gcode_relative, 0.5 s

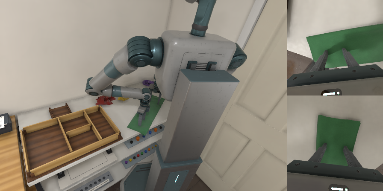R 523 -54 4, 0 0 -100, -56 -83 0, 70. L 273 118 4, 0 0 -100, 82 -57 0, 60. Base. Camera -587 392 855, 79 -24 -56, -21 -97 12

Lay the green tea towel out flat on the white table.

T1 G91 G1 X14.6 Y36.9 Z0.0 A0.0 B-0.1 C8.3 S70.2
T2 G91 G1 X-8.0 Y-3.6 Z1.0 A0.1 B0.1 C8.7 S60.3
